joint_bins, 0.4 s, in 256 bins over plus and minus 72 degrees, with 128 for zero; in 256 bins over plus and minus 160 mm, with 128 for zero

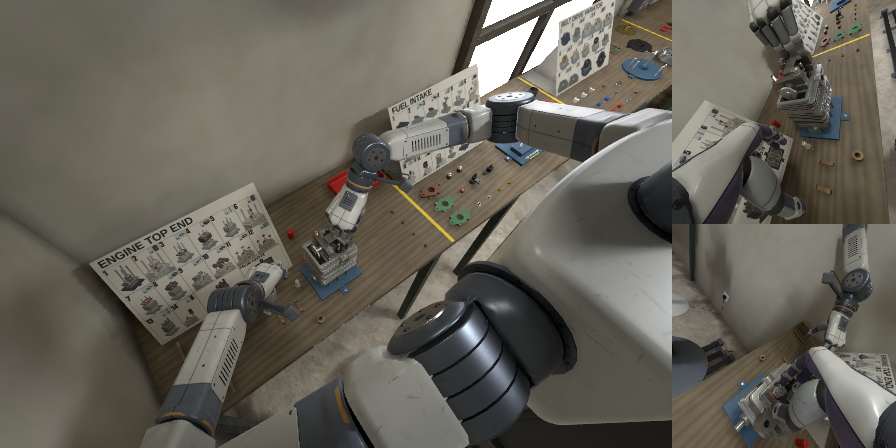R joints 60 19 -84 91 87 -60 -47, 420 71 229, 1 -2 -100, -36 93 -2, 13, tips 15 27 124, 15 66 126, 6 43 74, -10 40 66, -21 39 59. L joints 19 72 -55 109 72 -29 -19, 417 297 170, 0 1 -100, -67 74 0, 81, tips 15 2 124, 24 -95 125, 6 -95 125, -10 -40 66, -21 -39 59. Torso joints 938. Base. Camera 88 344 950, 44 -31 -84, -58 -82 0

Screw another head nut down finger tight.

134 105 125 96 146 85 54 33 128 128 128 128 128 128 128 128 128 128 128 128 128 128 128 128 128 128 128 128 128 128 217 128 128 128 128 128 128 128 128 128 128 128 128 128 128 128 128 128 128 128
